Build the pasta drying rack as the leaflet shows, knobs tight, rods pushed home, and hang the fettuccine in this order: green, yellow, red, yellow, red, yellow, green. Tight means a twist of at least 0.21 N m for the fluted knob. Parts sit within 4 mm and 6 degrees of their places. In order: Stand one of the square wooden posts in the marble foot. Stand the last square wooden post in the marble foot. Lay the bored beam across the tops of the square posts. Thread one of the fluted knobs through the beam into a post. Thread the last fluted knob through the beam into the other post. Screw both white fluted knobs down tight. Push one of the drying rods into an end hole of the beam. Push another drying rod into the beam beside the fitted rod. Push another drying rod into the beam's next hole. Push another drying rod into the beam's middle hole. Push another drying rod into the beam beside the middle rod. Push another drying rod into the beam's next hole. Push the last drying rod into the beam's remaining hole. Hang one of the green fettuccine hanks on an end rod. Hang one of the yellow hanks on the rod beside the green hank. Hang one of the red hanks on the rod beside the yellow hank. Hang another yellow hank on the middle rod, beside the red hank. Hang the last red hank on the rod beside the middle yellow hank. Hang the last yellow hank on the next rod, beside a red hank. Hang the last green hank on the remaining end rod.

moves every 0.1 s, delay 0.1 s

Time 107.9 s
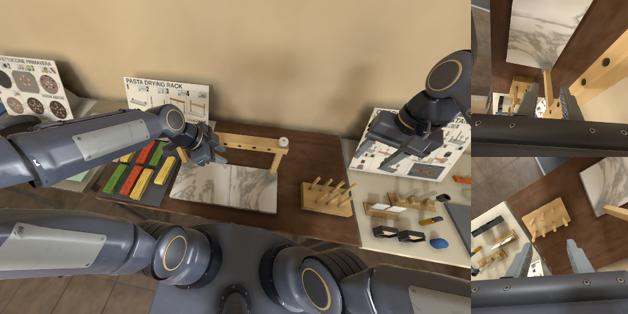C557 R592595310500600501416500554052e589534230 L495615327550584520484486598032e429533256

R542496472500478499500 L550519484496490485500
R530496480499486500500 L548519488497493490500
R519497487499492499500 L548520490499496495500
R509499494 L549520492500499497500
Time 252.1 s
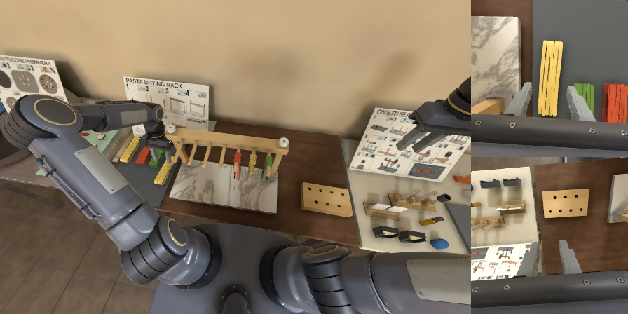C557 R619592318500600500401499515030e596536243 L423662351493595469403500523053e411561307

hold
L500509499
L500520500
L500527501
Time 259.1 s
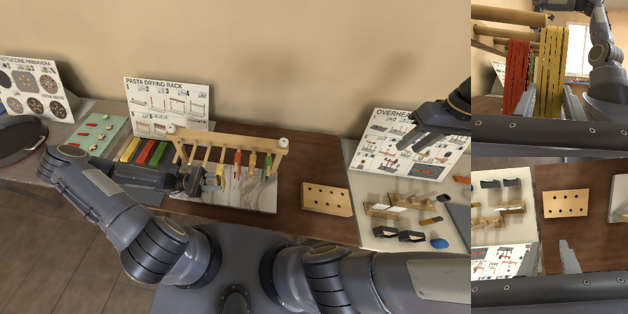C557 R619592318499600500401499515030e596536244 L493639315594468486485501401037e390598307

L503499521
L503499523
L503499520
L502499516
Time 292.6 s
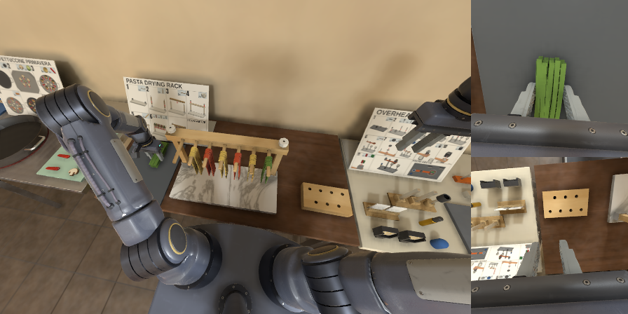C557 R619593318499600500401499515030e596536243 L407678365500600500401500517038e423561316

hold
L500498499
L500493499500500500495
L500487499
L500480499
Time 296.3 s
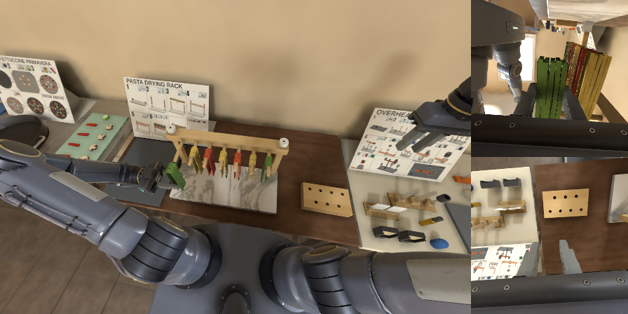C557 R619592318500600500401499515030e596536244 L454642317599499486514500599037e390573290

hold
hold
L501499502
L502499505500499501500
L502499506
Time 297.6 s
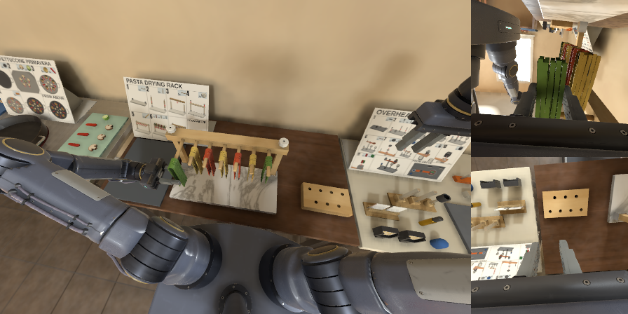C557 R619592318500600500401499515030e596536244 L455642322599500487513500599037e391574292

L503499521
L503498523
L503499520
L502499515
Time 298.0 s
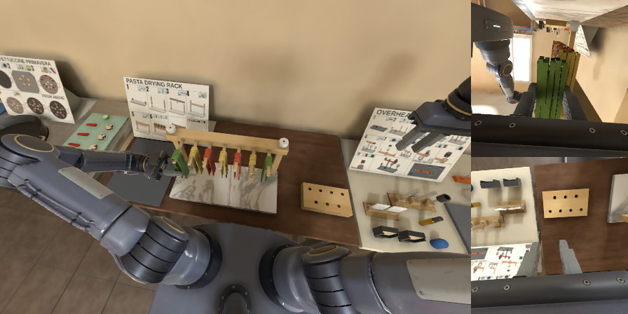C557 R619593318499600500401499515030e596536244 L456642331599500487513500599037e392576296

L502500510
L502502507
L501504503
L500504501500500500521
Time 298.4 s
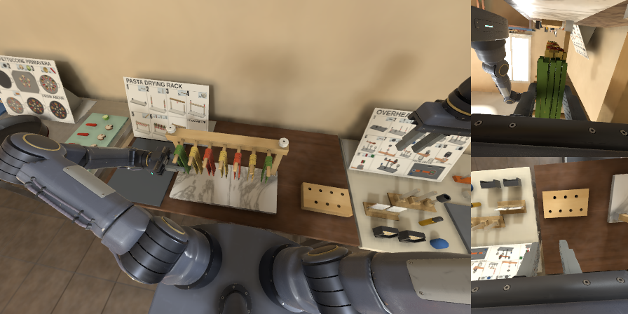C557 R619593318499600500401499515030e596536243 L457643336599500487513500599037e392579299

hold
hold
hold
L500500499
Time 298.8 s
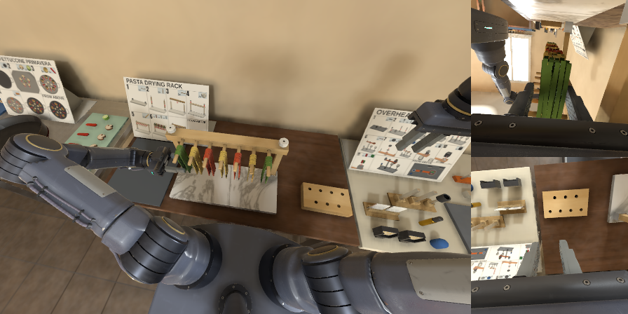C557 R619593318500600500401499515030e596536244 L457644336599500487513500599054e392580300

hold
hold
hold
hold
L492499498
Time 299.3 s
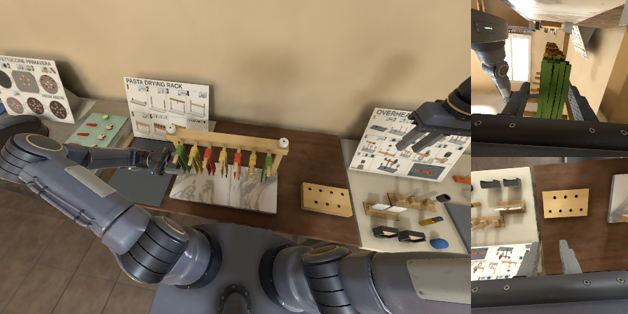C557 R619593318499600500401499515030e596536244 L457644336599500487513500599058e392580300

L483499497
L477500498
L475500500
L475500500
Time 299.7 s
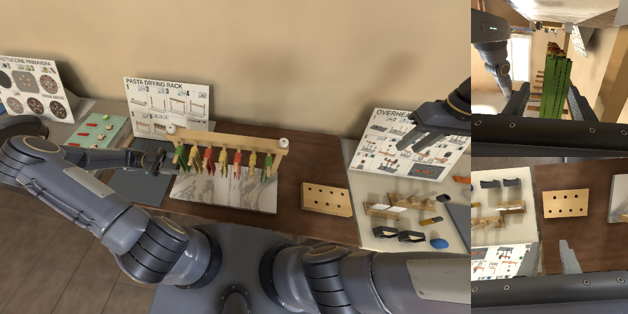C557 R619593318499600500401499515030e596536244 L452644336599500487513500599058e391580298

L475499498
L476498491499500502500
L476496483496500506500
L473488479491499513500
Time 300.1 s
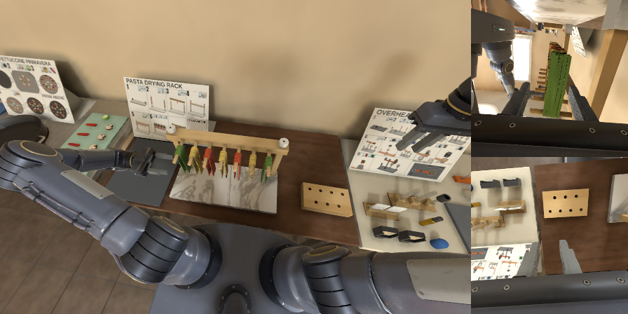C557 R619592318499600500401499515030e596536243 L439644334599501487513501599058e389581295

L469479478486498520500
L470476481483497523500
L472477484482495525500
L474478487482493525500
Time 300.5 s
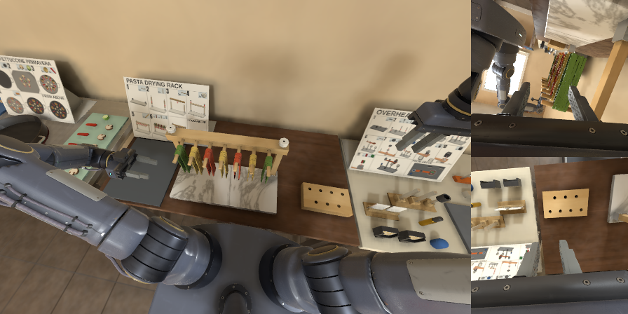C557 R619592318500600500401500515030e596536244 L427637326596524488506523597058e395564288

L475478488483491526500
L475478490484490526500
L477478491485488525500
L476478491486486525500
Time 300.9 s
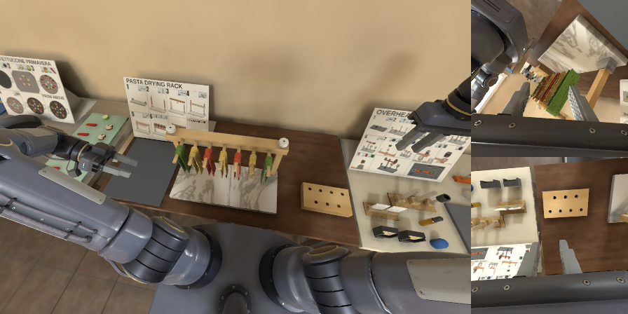C557 R619593318500600500401500515030e596536244 L417629321585552489484544589058e408548280

L476477491487484525500
L475477491489483524500
L474476491490482524500
L473476491492481524500
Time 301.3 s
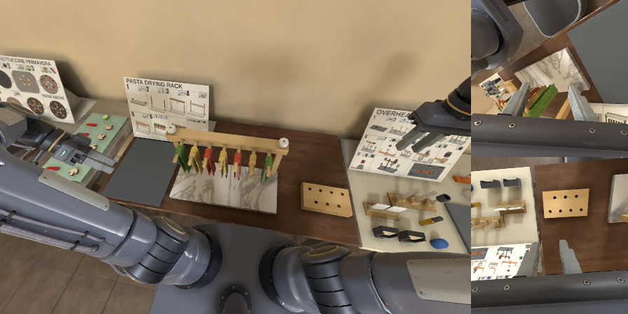C557 R619593318500600500401500515030e596536244 L404618317559581492444547568058e421538272

L472475490493480524500
L472473489495480523500
L470470489497479524500
L468467488499479522500
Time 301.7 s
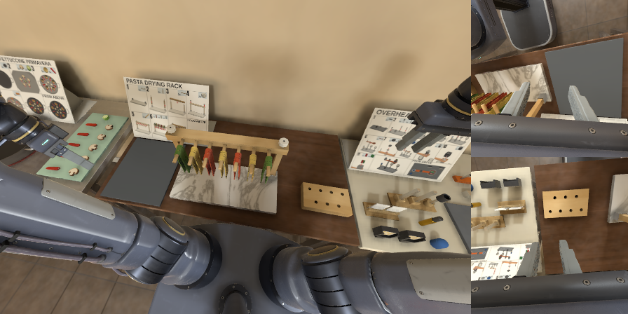C557 R619593318500600500401500515030e596536244 L392607313529596496414528542058e431532264

L470468488500482518500
L475475490500487513500
L483484493501493508500
L492493496500497503500
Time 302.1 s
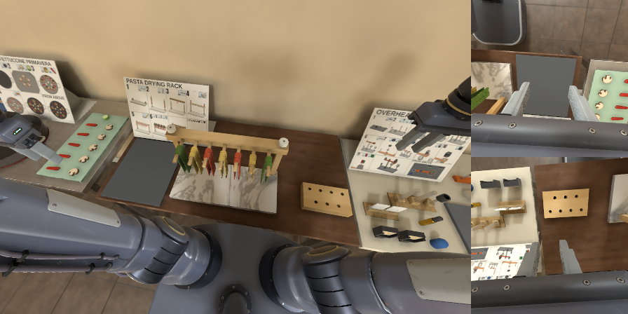C557 R619593318499600500401499515030e596536244 L380593309502600499402502517058e438530258

L498498498500499501500
hold
hold
hold
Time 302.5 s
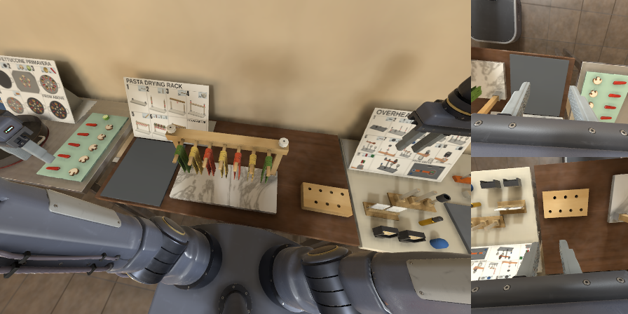C557 R619593318499600500401499515030e596536244 L378592308499600499401499514058e438530258

hold
hold
hold
hold
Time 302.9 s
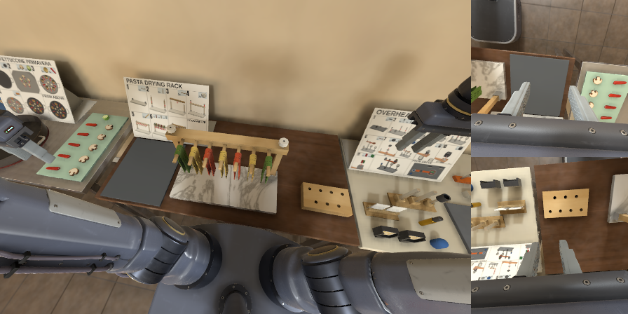C557 R619593318499600500401499515030e596536244 L378592308499600499401499514058e438530258

hold
hold
hold
hold
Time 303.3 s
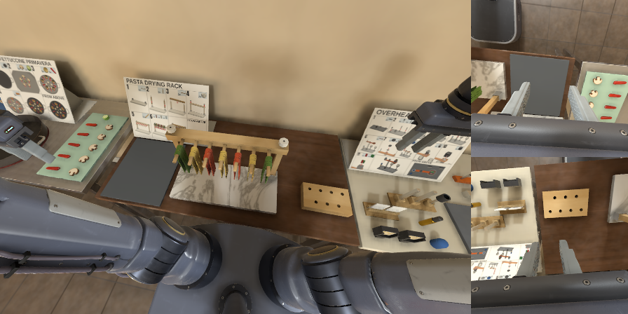C557 R619593318499600500401499515030e596536244 L378592308499600499401499514058e438530258

done
